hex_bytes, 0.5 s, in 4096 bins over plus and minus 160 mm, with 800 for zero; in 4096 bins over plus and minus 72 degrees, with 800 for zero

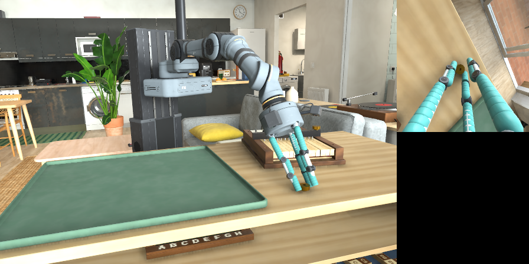R 251 281 671, 25 84 -48, 40 -54 -74, 32. Base. Camera 303, -1 21 98, 100 4 0

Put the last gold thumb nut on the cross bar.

8078197CD800800800CE3800800800
